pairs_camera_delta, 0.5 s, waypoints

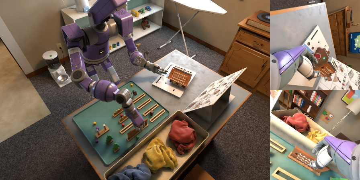R 18 213 1007, 1 65 76, 65 57 -50, 25, tips 15 27 125, 24 67 126, 6 66 126, -10 40 66. L 233 -143 1304, 82 41 -41, -39 -15 -91, 24, tips 15 -27 124, 23 -66 126, 6 -66 125, -10 -40 66. Base. Camera 1816, -1 -65 -76

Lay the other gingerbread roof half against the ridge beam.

R: position x=+0 y=+8 z=+10 grip=-1 thumb thumb_x=+0 thumb_y=-1 thumb_z=+0 index index_x=+0 index_y=-1 index_z=+0 middle middle_x=+0 middle_y=+1 middle_z=+0 ring ring_x=+0 ring_y=+1 ring_z=-1 | L: position x=-19 y=-3 z=-30 rotation rx=-0.1 ry=+0.0 rz=-0.1 grip=+1 thumb thumb_x=+0 thumb_y=+0 thumb_z=+0 index index_x=+0 index_y=+0 index_z=+0 middle middle_x=+0 middle_y=-1 middle_z=+0 ring ring_x=+0 ring_y=+0 ring_z=+0 | base forward=+0 left=+0 turn_left=+0.0
